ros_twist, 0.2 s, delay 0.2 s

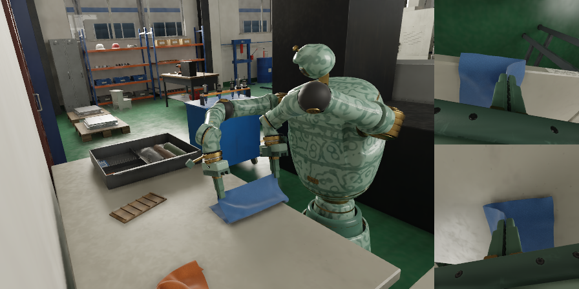R 616 -12 81, 0 28 -96, 0 -96 -28, 2. L 363 -12 81, 13 28 -95, -5 96 27, 2. Base. Camera 1065 752 570, -48 -82 -32, -85 52 -7

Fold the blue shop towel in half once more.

right_twist: {linear: {x: -0.001, y: -0.010, z: -0.005}, angular: {x: 0.02, y: 0.00, z: 0.00}}
right_gripper: {position: 0.000}
left_twist: {linear: {x: 0.002, y: -0.009, z: -0.005}, angular: {x: 0.02, y: 0.00, z: 0.01}}
left_gripper: {position: 0.000}
cmd_vel: {linear: {x: 0.000, y: 0.000}, angular: {z: 0.00}}
